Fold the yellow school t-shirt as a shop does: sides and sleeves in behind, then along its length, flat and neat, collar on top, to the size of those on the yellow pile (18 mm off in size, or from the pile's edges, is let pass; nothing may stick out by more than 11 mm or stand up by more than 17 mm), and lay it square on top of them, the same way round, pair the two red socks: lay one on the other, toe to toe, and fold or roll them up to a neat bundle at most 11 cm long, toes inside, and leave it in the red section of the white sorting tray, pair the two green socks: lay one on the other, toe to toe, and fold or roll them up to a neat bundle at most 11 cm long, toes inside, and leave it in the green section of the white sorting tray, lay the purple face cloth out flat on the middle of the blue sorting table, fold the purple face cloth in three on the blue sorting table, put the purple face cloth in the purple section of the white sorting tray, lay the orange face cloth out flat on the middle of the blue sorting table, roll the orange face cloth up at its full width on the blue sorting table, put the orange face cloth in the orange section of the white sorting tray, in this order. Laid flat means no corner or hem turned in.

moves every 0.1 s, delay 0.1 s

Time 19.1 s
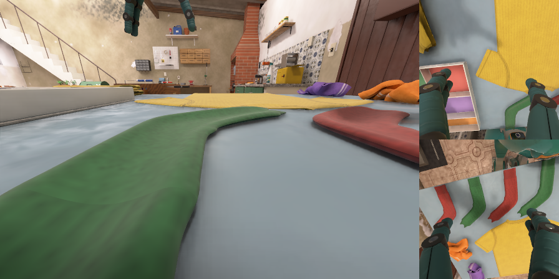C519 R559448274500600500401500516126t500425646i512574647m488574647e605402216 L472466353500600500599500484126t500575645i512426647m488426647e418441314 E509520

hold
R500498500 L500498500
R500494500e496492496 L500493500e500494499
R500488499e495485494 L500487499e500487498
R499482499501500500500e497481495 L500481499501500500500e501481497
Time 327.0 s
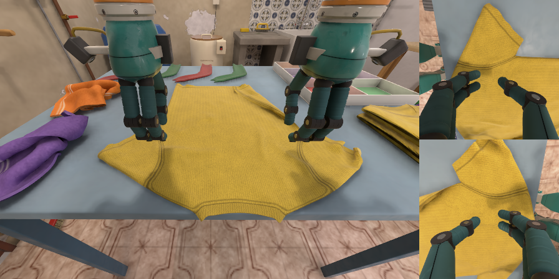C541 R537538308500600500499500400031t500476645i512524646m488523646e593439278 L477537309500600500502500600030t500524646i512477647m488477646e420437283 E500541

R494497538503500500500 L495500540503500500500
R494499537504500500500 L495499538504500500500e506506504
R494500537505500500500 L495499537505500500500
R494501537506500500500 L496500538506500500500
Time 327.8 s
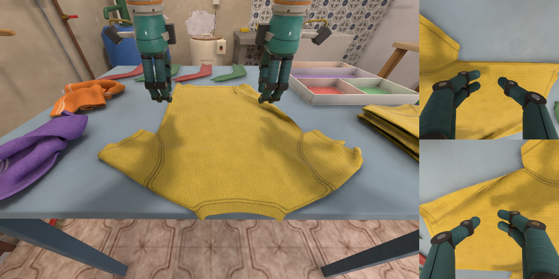C541 R533537340500599511499511401030t500476645i512523646m488523646e580448285 L473537342500599511502489599030t500524646i512477647m488477646e426447287 E500541

R499502522 L499502520503500500500
R499501515502500500500 L499501514503500500500
R500501508 L499501507
R500501502501500500500
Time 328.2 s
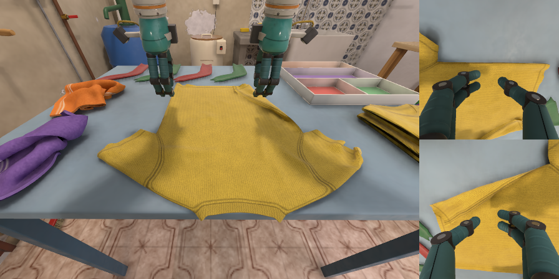C541 R533538347500599514499514401030t500476645i512523646m488523646e577451286 L473538349500599514502486599030t500524646i512477647m488477646e428450288 E500541

R500500500
hold
hold
hold
B504500500
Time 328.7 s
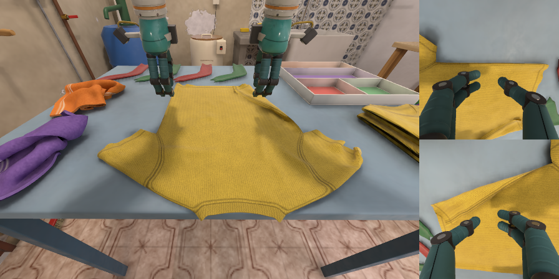C541 R533538347500599515499515401030t500476645i512523646m488523646e577451286 L473538349500599515502485599030t500524646i512477647m488477646e428450288 E500541

B515500500
B531500499
B545500499
B554500498
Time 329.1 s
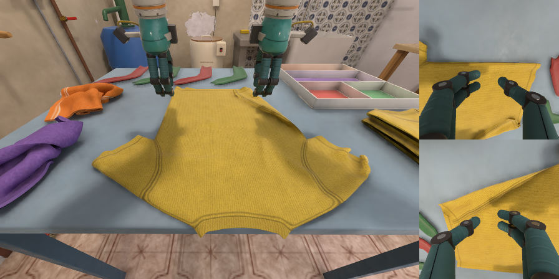C541 R533538347500599515499515401030t500476645i512523646m488523646e577451287 L473538349500599515502485599030t500524646i512477647m488477646e428450289 E500541

B557499498
B554499498
B546500499
B533500499
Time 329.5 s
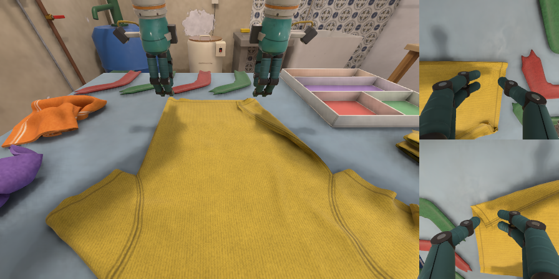C541 R533538347500599515499515401030t500476645i512523646m488523646e577450286 L473538349500599514502486599030t500524646i512477647m488477646e428449287 E500541

B517500500
hold
hold
hold
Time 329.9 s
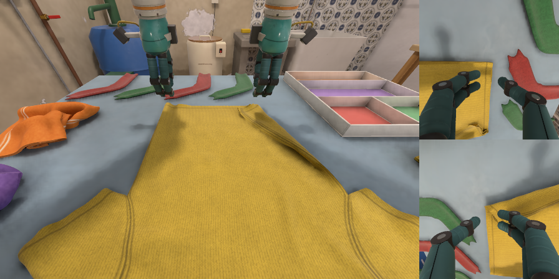C541 R533538347500599515499515401030t500476645i512523646m488523646e577451287 L473538349500599515502485599030t500524646i512477647m488477646e428450288 E500541

hold
hold
hold
hold
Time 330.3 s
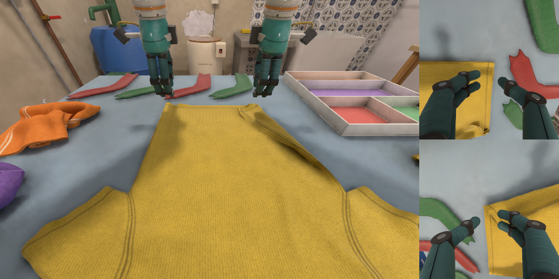C541 R533538347500599515499515401030t500476645i512523646m488523646e577451286 L473538349500599515502485599030t500524646i512477647m488477646e428450288 E500541

hold
hold
Lt500498499i500501500
R500500500500496500500 Lt500490499i500509500m500508500
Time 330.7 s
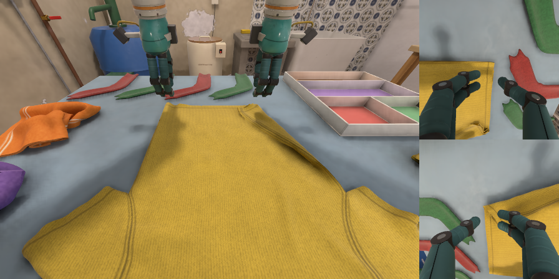C541 R533538347500599515499515401030t500476645i512523646m488523646e577451286 L473538349500599515502485599030t500524646i512477647m488477646e428450288 E500541

R499499499500492499500 Lt500488500i500512500m500511500
R499499498499487499500 Lt500493500m500511500
R498500497499484499500 Lt500497499i500503499m500502499
R498501497499483499500 L500501500t500498500i500503500m500502500
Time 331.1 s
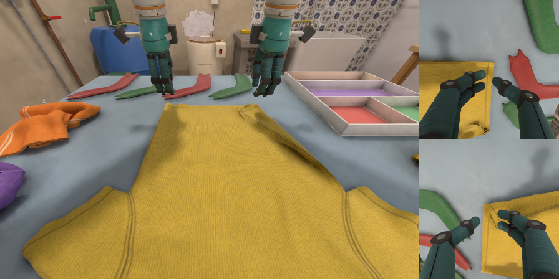C541 R532538347499599514516514402030t500476645i512523646m488523646e578451286 L473538349500599515502485599009t500514645i512488646m488487646e428450288 E500541

R497501497499482499500 L501501499t500498500i500502500
R498501497498482498500 Lt500495499i500504499m500504500
R498501498498482498500 L501501499t500499500i500501500m500502500
R497500498499482499500 Lt500498500i500502500
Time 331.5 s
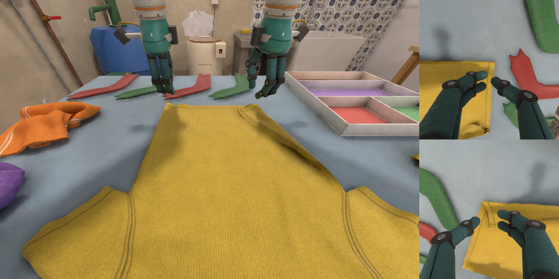C541 R531538345498599511542511410030t500476645i512523646m488523646e578453286 L473538348500599515502485599004t500511645i512490646m488489646e428450288 E500541

R497500497499482499500 L501501499t500502501i500499501
R497500497499482499500 L502501499
R497501497499482499500 L502502499i500499500
R497501497499482499500 L501502500
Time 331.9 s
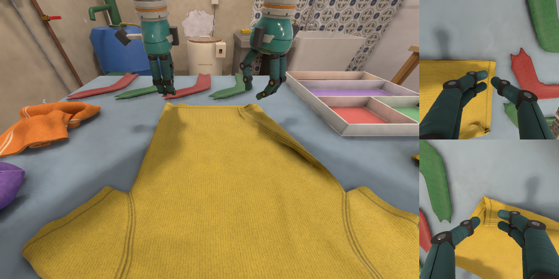C541 R530538344497600509562509422030t500476645i512523646m488523646e578453286 L474539348500599515502485599005t500512645i512490647m488489646e428450288 E500541

R497501497499482498500 L501502500500499500500
R498501497499483498500 L502502500
R498501497498482499500 L502502499
R498501498498482499500 L502502499
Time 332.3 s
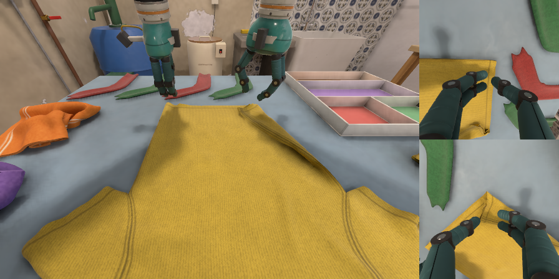C541 R529539343497600506583506444030t500476645i512523646m488523646e578455287 L474540348500599515501485599006t500512646i512489647m488489646e429450288 E500541

R497501498499482499500 L502503500
R497501499499482498500 L501503500
R498502498499483498500 L501503499
R497502498499483499500 L501502499
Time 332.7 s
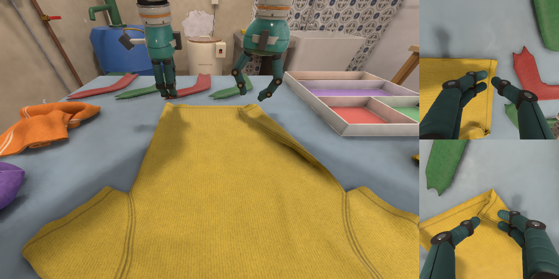C541 R528539342498600503595503467030t500476645i512523646m488523646e576456287 L475541348500599515501485599006t500512646i512489647m488489646e430451288 E500541

R497501498499482499500 L502503499
R497501498499482499500 L502503499
R498501498499482498500 L502503498
R498501498499482498500 L502503498
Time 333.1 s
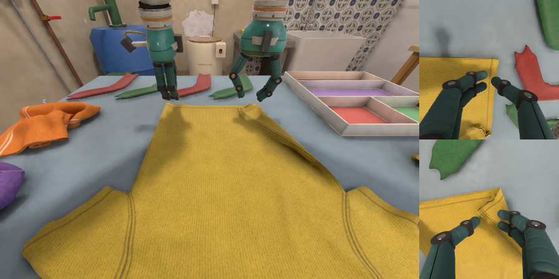C541 R527540341499600501600501494030t500476645i512523646m488523646e575458287 L475542347500599515501485599006t500512646i512489647m488489646e430452289 E500541

R497501498499482499500 L502503499
R497503497499482500500 L503504500
R497504496499482500500 L503506500
R498505496500482501500 L504507500
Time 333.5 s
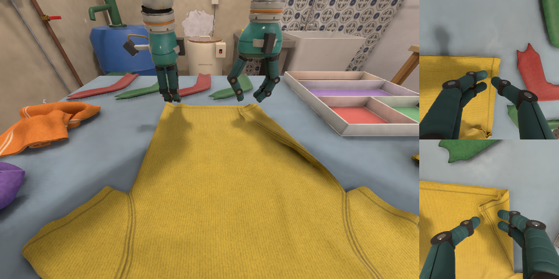C541 R526541340500600500598500521030t500476645i512523646m488523646e574459288 L477544347500599515501485599006t500512646i512489647m488489646e431453289 E500541

R498507497500483501500 L505507500
R498509498499483501500e498504500 L505508500
R498511499499483501500 L503509500
R500513500500489500500 L501510500
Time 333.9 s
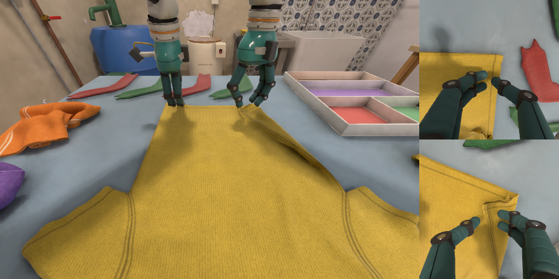C541 R525544339498600499589502546030t500476645i512523646m488523646e573461288 L478547347500599515501485599006t500512646i512489647m488489646e433455289 E500541

R500514500 L500509500
R500512500 L500508500
R500509500 L500505500
R500506500 L500503500
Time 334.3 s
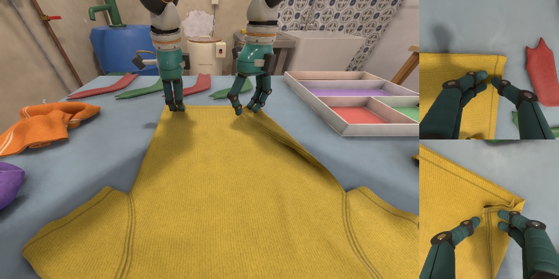C541 R525550339499600499587502548030t500476645i512523646m488523646e573464288 L478551347500599515501485599006t500512646i512489646m488489646e434458289 E500541

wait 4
L500501500
R500501500
L500501500
R500502500
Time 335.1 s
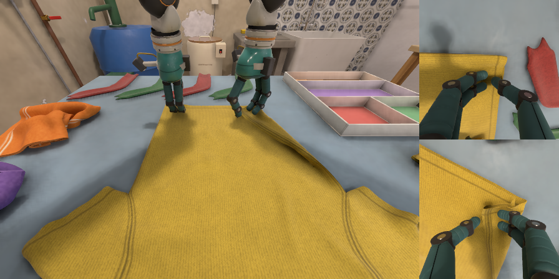C541 R525550339499600499588502548030t500476645i512523646m488523646e572465288 L478551347500599515501485599006t500512646i512489646m488489646e434458290 E500541

Lm500500501
L500502500
hold
Rm500501501 Li500499501
Ri500501501
hold
Li500498501m500498501
Ri500499500m500499500
Rt500501500i500498500m500498500
